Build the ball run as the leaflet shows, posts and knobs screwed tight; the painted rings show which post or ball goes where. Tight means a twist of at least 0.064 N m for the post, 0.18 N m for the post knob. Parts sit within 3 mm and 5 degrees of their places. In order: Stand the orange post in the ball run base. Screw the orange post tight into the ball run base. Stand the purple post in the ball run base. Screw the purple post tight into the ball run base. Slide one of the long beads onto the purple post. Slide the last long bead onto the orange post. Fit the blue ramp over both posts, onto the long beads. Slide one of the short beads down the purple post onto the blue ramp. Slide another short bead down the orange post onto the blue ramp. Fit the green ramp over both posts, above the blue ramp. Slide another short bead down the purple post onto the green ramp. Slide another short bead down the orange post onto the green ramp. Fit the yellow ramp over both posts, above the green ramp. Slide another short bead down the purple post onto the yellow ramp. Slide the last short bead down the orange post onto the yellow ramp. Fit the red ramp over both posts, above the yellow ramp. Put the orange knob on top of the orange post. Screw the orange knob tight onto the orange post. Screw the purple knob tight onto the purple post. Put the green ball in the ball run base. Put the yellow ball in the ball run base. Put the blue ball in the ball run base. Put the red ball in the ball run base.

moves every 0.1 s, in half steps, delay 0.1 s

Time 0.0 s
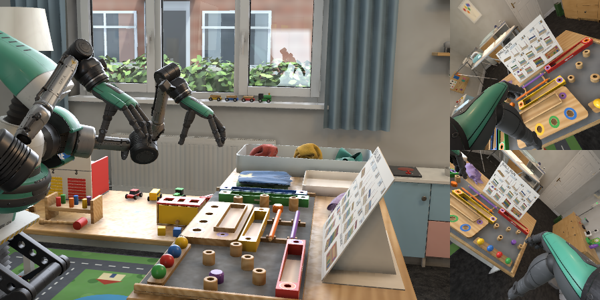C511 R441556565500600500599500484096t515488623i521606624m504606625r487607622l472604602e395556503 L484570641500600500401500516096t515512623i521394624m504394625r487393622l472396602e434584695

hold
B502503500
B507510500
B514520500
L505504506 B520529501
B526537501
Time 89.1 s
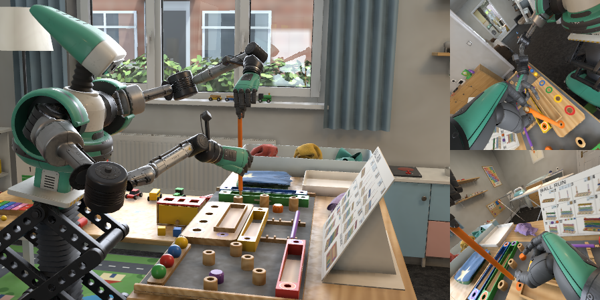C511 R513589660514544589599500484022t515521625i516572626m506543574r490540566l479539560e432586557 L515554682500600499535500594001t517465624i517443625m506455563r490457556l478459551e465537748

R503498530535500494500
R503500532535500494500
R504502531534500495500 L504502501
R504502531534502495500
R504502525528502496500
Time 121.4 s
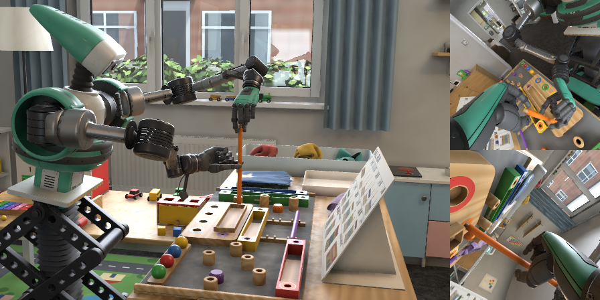C511 R514596683599497484515499599020t515522624i515571625m507543574r490540566l478539559e458561592 L515566682500600500538500593008t513469625i519438625m507455570r490458562l478459556e464543751

Lt504493498i498507498
Lt502487497i502514497
Lt501485497i502515497
Lt498487497i502514496
Lt498487496
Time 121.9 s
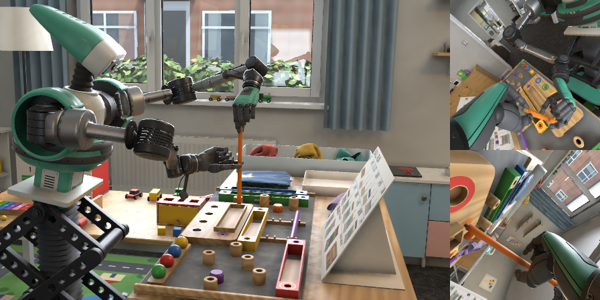C511 R514596683599497484515499599020t515522624i515571625m507543574r490540566l478539559e458561592 L515566682500600500538500593002t516466624i516442625m507455570r490458562l478459556e464543751

Lt498486496
Lt498485496i503514495
Lt499484496i504514495
hold
Lt501484496i502515495
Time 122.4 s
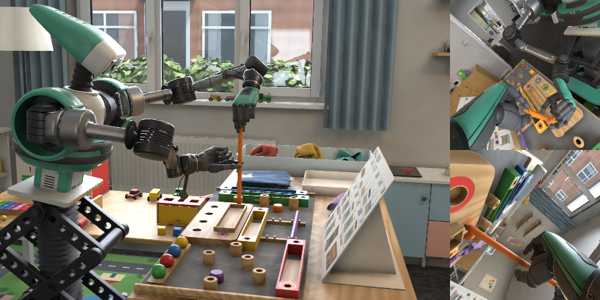C511 R513596683599497484515499599020t515522624i515571625m507543574r490540566l478539559e458561592 L515566682500600500538500593001t511465625i521443626m507455570r490458562l478459556e464543751

Lt502484496
hold
Lt496498499i503501499
Lt494501499i505499499
Lt496502499i504498499
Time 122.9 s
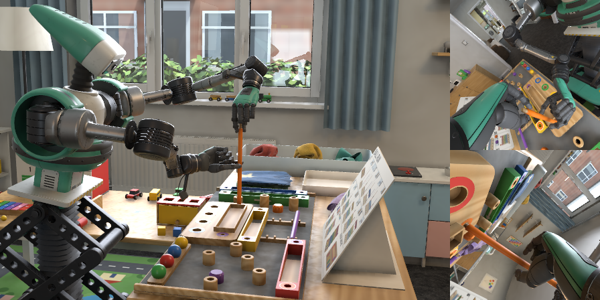C511 R513596683599497485515499599020t515522624i515571625m507543574r490540566l478539559e458561592 L515566682500600500538500593000t506463624i525445625m507455570r490458562l478459556e464543751

Lt501505500i499495500
Lt508506500i493494500
Lt511505500i489495500
Lt510502500i491498500
Lt506496499i496504499
